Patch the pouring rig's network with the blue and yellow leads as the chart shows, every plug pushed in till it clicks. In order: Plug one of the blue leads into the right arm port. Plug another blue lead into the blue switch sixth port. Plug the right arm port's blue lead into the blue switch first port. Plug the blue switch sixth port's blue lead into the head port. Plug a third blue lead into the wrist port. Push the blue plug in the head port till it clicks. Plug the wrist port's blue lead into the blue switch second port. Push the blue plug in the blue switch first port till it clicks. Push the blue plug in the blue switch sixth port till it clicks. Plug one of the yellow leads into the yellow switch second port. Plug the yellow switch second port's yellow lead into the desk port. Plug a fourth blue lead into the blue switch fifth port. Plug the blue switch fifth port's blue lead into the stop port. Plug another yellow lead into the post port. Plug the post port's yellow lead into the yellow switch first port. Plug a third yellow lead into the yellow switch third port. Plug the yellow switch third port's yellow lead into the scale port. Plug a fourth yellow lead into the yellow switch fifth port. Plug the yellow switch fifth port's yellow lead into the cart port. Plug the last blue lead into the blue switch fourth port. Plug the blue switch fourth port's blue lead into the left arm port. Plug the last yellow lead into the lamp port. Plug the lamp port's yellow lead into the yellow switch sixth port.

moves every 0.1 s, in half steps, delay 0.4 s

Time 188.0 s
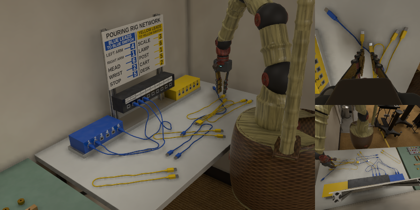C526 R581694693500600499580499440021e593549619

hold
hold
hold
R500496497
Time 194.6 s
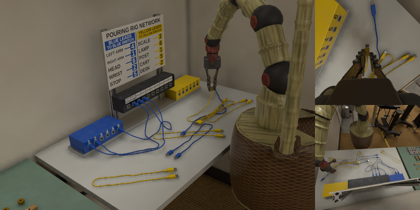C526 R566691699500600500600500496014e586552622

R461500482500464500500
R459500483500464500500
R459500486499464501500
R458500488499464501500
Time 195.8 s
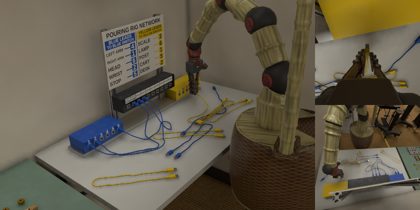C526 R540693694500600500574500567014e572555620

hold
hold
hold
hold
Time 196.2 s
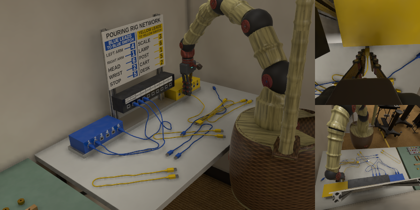C526 R532695696500600500565500576014e568559621

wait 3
R501496499
hold
R500498500
R496498501
R494498503
R491498505
R490498507
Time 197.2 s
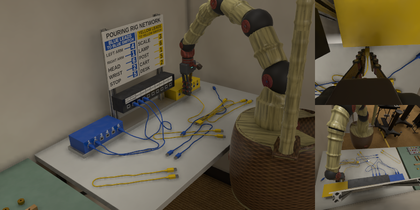C526 R532695696500600500565500576014e568559621

R488498508
hold
hold
hold
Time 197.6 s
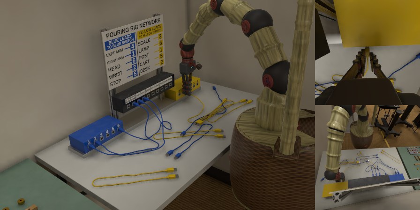C526 R532694696500600499565500576014e567560622

hold
hold
R501496499
R503496497
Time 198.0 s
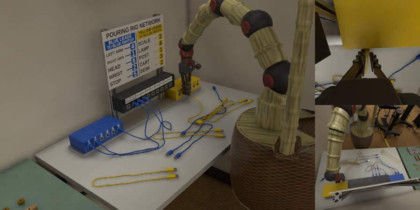C526 R531695697500600499565500576014e567561622

R506494494
R507494493
hold
R506494494
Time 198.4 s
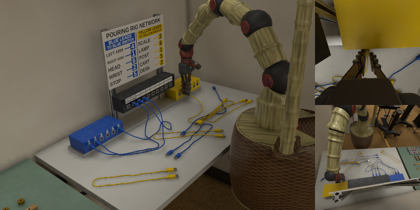C526 R531695697500600500565500576014e567561622

R504494496
R500494497
R499494499
R497494500
R499494501
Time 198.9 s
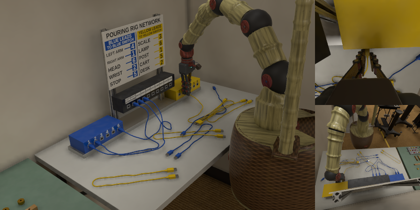C526 R531695697500600500565500576014e568560622

R497494503
hold
hold
R496494504
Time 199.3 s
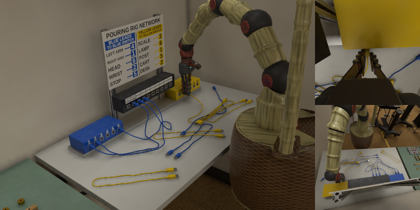C526 R531695697500600500565500576014e567561622

R493494504503500503500
R490496507
R487496510504500504500
R484496512
R486496511
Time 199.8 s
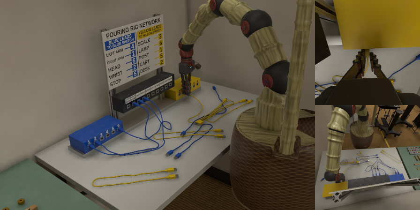C526 R531695697500600499565500576014e567561622

R486496511504500504500
R484496512
hold
hold
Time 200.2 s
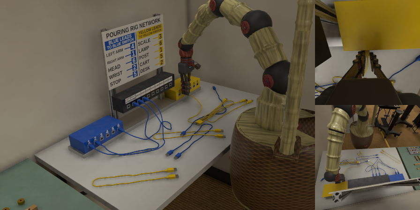C526 R530695698500600499565501576014e567562623

R488496508506500503500
R494496503
R500496497503500503500
R503496494501500501500
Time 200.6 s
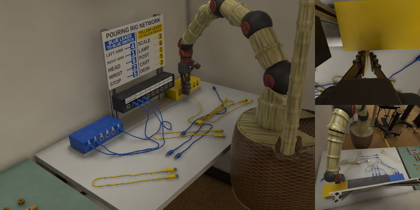C526 R530695698500600499565501576014e566563623

R504496493
hold
hold
R500496497
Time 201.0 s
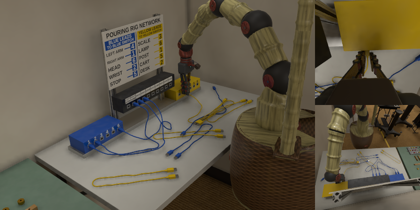C526 R530695698500600500565500576014e566562623

R499496499500500500514
R499496499500500500507
hold
hold
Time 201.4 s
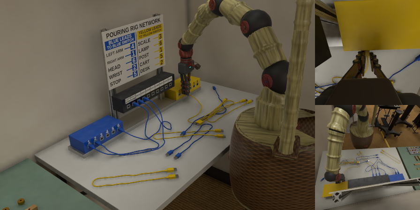C526 R530695698500600500565500576014e567561622

hold
hold
hold
hold
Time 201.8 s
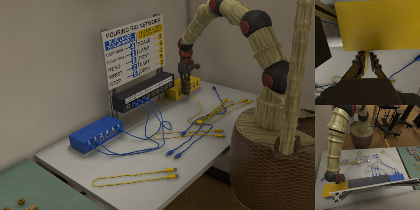C526 R530695698500600500565500576018e567561622

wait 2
R502474496
R507456493500502500500
R526456489501514501500
R547476486500526500500
R556490486500534500500
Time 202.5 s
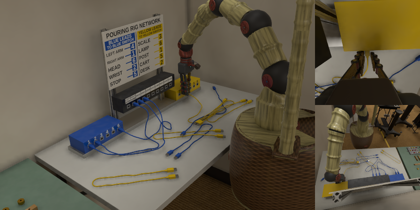C526 R530695698500600500565500576021e567561622

R551494490500538500500
R547496491500538500500
R546496490499538499500
R547496491500538500500
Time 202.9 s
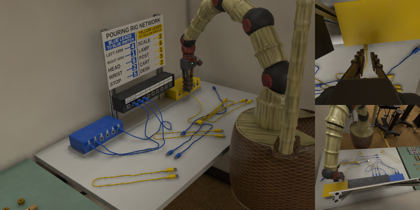C526 R535688696500600500572500570021e570555619

R547498491500538500500
R548498490500538500500
R548496490500538500500
R554502487499538499500
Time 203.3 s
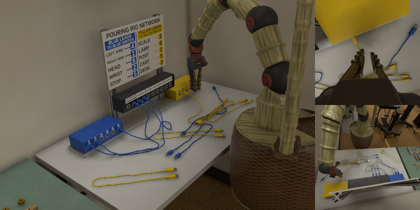C526 R545688695500600500587500548021e575552619

R557504487500538500500
R560508487500538500500
R561512486500538500500
R560516487499538499500
